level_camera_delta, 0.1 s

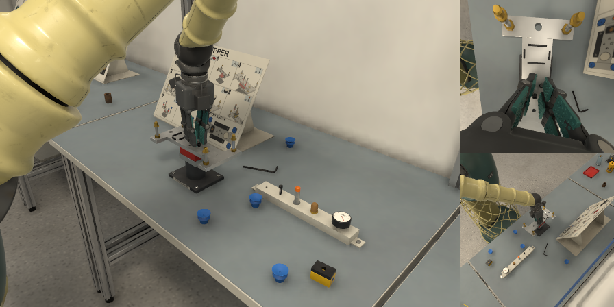R -92 446 903, -4 100 6, 86 0 51, 16. Camera 576, 0 48 87, 100 1 0

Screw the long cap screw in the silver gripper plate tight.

R494500495500447500500
